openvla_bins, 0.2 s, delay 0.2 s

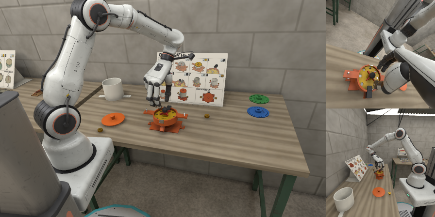R -4 -35 1001, 7 85 52, -64 43 -63, 45, tips 21 33 176, 34 100 178, 9 100 178, -14 57 93, -30 55 84. Base. Camera 627, -7 -85 -52

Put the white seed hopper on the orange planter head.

106 116 148 127 104 114 109 128 126 128 128 131 128 128 130 128 128 128 128 128 128 128 128 128 128
